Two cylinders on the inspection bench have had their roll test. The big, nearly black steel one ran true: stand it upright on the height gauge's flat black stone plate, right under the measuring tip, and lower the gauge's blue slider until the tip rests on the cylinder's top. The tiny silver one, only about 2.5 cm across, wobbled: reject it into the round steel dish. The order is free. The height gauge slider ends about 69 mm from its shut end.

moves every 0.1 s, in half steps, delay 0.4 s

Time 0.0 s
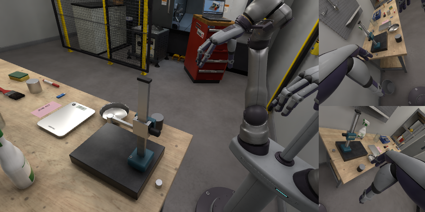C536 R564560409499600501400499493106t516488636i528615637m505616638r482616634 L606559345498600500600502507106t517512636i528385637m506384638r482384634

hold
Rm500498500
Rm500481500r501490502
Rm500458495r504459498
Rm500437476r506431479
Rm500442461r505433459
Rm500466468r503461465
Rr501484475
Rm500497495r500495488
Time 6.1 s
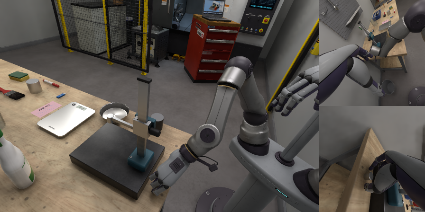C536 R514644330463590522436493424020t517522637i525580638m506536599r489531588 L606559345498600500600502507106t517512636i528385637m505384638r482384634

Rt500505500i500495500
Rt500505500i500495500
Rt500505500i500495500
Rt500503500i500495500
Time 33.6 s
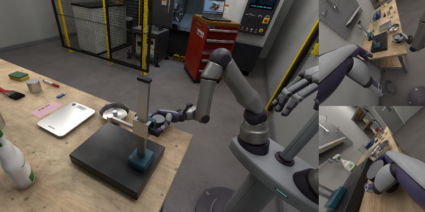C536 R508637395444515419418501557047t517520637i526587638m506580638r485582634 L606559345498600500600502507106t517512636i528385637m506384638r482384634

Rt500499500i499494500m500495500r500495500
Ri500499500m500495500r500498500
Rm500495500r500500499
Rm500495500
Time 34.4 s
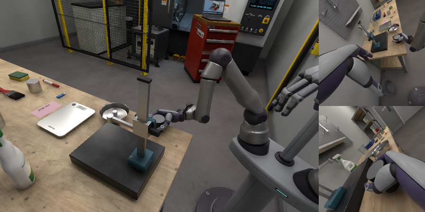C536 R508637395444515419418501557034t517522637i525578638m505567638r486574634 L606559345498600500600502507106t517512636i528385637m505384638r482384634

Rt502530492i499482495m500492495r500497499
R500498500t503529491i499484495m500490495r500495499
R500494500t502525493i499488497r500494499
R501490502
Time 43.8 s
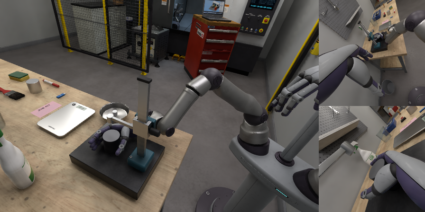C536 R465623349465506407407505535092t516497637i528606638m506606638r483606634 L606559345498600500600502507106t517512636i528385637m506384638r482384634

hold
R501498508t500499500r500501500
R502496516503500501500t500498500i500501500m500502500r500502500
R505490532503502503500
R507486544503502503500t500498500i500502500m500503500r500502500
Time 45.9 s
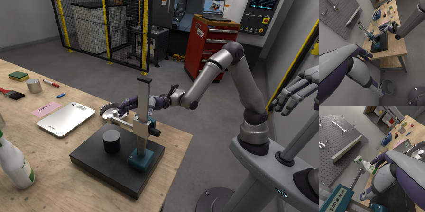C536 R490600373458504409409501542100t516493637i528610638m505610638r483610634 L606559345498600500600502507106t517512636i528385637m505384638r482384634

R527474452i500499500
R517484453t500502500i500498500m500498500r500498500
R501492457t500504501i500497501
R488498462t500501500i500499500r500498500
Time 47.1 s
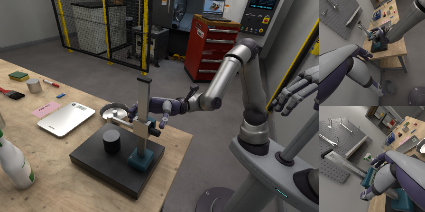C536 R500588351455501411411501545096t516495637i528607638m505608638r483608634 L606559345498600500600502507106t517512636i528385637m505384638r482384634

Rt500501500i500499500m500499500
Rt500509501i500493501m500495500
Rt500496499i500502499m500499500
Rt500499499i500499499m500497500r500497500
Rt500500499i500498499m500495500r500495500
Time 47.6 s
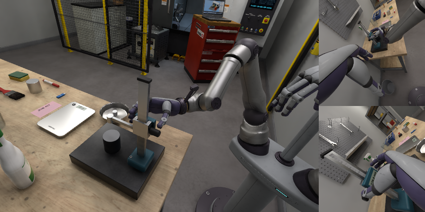C536 R500588352455501411411501545082t517504638i527601638m505604638r483604634 L606559345498600500600502507106t517512636i528385637m505384638r482384634

Rt500504500i499494500r500495500
Rt500505500i499493500m500495500r500495500
Rt500505500i499494500m500495500r500495500
Rt500504500i499494500m500495500r500495500
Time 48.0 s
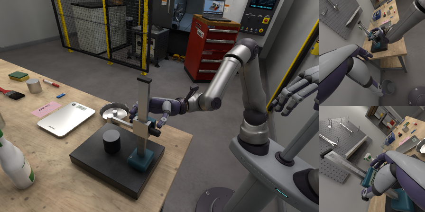C536 R500588352455501411411501545081t516503637i527600638m506600638r484601634 L606559345498600500600502507106t517512636i528385637m505384638r482384634

Rt500504500i499494500m500495500r500495500
Rt500499500i500499500m500495500r500495500
Rt501500500m500499500r500495500
Rt501513500i499493500m500497500r500497500
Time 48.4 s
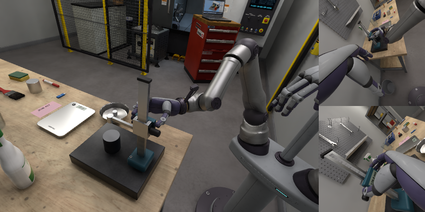C536 R500588352455501411411501545069t516508637i526592638m506594638r484595634 L606559345498600500600502507106t517512636i528385637m505384638r482384634

Rt501527498i499485499m500494499
Rt502535494i498480497m500490498r500496500
Rr500495500
Rt502534494i498479497m500489498
R500502500
R500506500
R500512500
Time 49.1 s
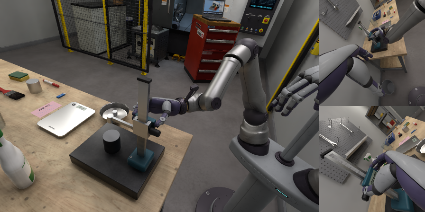C536 R500588352455501411411501545064t517510637i526591638m505591638r485591634 L606559345498600500600502507106t517512636i528385637m506384638r482384634

R500518500
R500522500
R500524500
R500526500
R502526499
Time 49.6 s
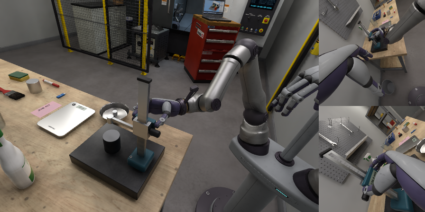C536 R500590352455501411411501545064t517510637i526590638m506591638r485591634 L606559345498600500600502507106t517512636i528385637m506384638r482384634

R502526499
R500526500
R500526500
R502526499
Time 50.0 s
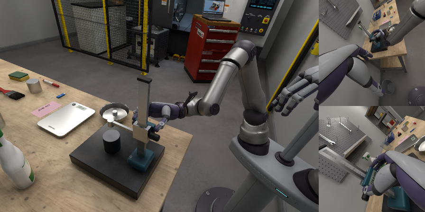C536 R500595352455501411411501545064t517510637i526591638m505591638r485591634 L606559345498600500600502507106t517512636i528385637m505384638r482384634

R502526499
R500526500
R500522500
R502518499t500534494
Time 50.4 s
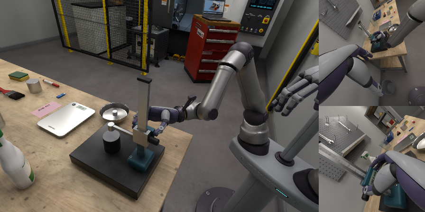C536 R500599352455501411411501545064t517510637i526591638m506591638r485591634 L606559345498600500600502507106t517512636i528385637m506384638r482384634

R502514499
R500510500
hold
hold
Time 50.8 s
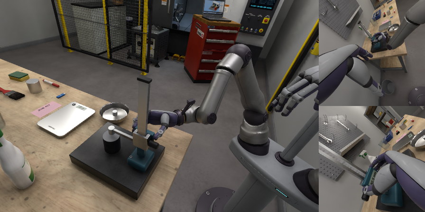C536 R500604352455501411411501545064t517510637i526591638m505591638r485591634 L606559345498600500600502507106t517512636i528385637m505384638r482384634

hold
R500504500
R500506500
R500508500
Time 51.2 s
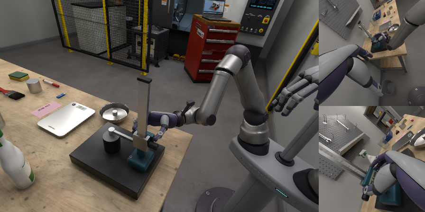C536 R500605352455501411411501545064t517510637i526590638m506591638r485591634 L606559345498600500600502507106t517512636i528385637m505384638r482384634

R500510500
R500510500
R500510500
R500510500
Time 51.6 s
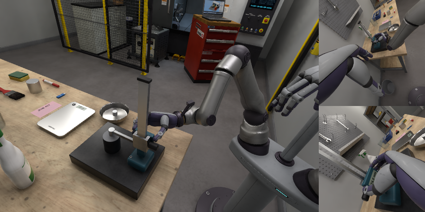C536 R500605352455501411411501545064t517510637i526590638m506591638r485591634 L606559345498600500600502507106t517512636i528385637m505384638r482384634

hold
hold
Rt499518498i499490499m500495499r500497500
Rt499500500i500499500m500501500r500501500
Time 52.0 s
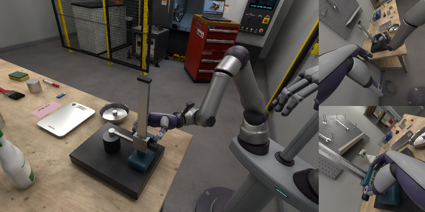C536 R500606352455501411411501545064t517510637i526590638m506591638r485591634 L606559345498600500600502507106t517512636i528385637m505384638r482384634

Rt500499500i500501500
Rt500499500i500501500m500502500r500502500
Rt500499500i500502500m500502500r500502500
Rt500498500i500502500m500503500r500503500
Rt499492500i501508500m500508500r499508500
Rt499490500i501511500m500510500r499511500
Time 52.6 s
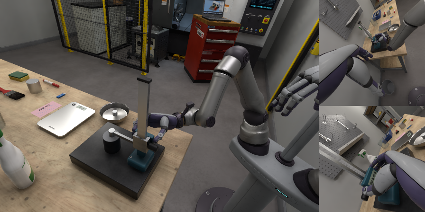C536 R500607352455501411411501545068t518508637i526592638m506593638r484593634 L606559345498600500600502507106t517512636i528385637m505384638r482384634

Rt499493500i501508500
hold
hold
hold
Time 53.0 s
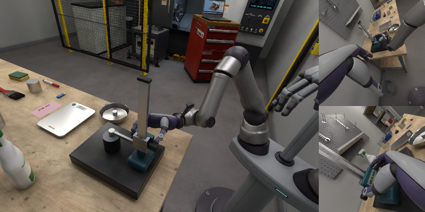C536 R500607352455501411411501545083t517501637i527600638m506601638r484601634 L606559345498600500600502507106t517512636i528385637m506384638r482384634

R501500504t500499500i500501500m500501500r500501500
R504498511
R510496522t500497500i500504500m500504500r500504500
R517492534
R521488548t500495500i501505500m500506500r500505500
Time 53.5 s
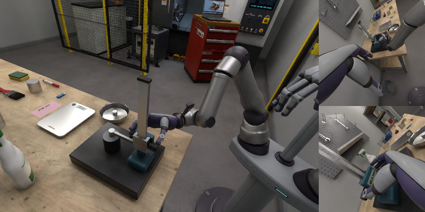C536 R500607352455501411411501545090t516498637i527604638m506604638r483605634 L606559345498600500600502507106t517512636i528385637m506384638r482384634

R529486556i500504500
R531482557t500497499i500504500m500504500r500504500
R532476552502500499500
R533472550504500499500t500498500i500502500m500502500r500502500
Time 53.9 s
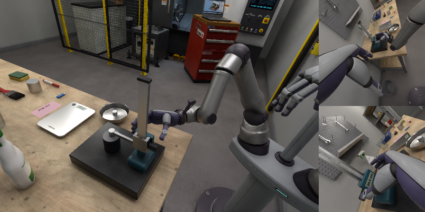C536 R503605359455501411411501545099t516493637i528609638m506609638r483609634 L606559345498600500600502507106t517512636i528385637m505384638r482384634

R537468550506500498500
R537464550506500498500t501498500i500501500m500502500r500502500
R537460548508500497500i500501500
R534462541509500497500m500502500
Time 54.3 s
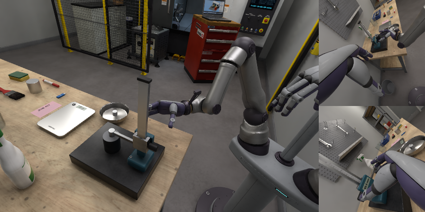C536 R511600371455502411411501545106t516490636i528613638m505613638r483613634 L606559345498600501600502507106t517512636i528385637m505384638r482384634

R529466532508500497500t500499500
R519476523505498496500i500501500
R512484515
R507490508502500499500
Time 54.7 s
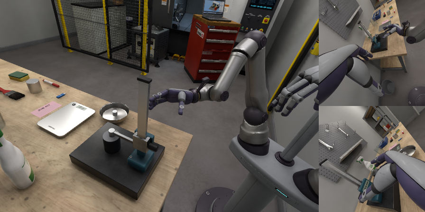C536 R519593381455508411411501546106t517489636i528614638m506615638r482615634 L606559345498600501600502507106t517512636i528385637m505384638r482384634

hold
hold
hold
hold
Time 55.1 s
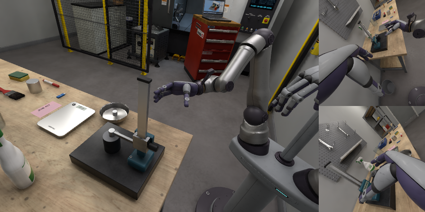C536 R522589385455511411411501545106t517488636i528615637m506615638r482615634 L606559345498600500600502507106t517512636i528385637m505384638r482384634

hold
hold
hold
hold
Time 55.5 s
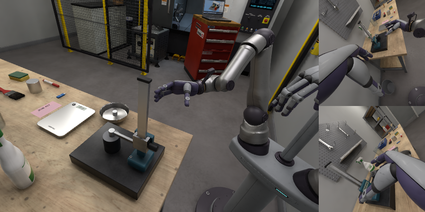C536 R522589385455512411411501545106t517488636i528615637m505615638r482615634 L606559345498600500600502507106t517512636i528385637m505384638r482384634

hold
hold
hold
hold
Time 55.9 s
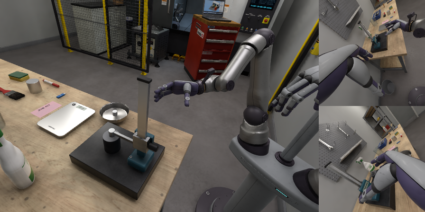C536 R522589385455511411411501545106t517488636i528615637m506615638r482615634 L606559345498600500600502507106t517512636i528385637m506384638r482384634

done
